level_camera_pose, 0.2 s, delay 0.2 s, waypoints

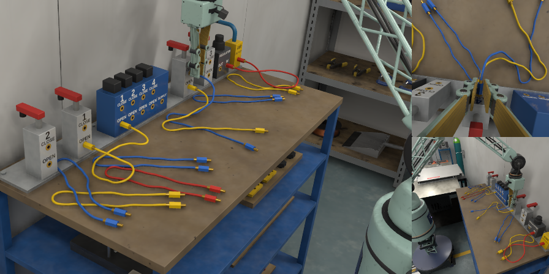R 33 709 1736, 1 100 0, -53 0 -85, 15. Base. Camera 823, 4 48 87, 100 -9 0
R508677684501600500447500415015 B500500500

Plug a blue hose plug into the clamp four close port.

R505677686500600500447500415000
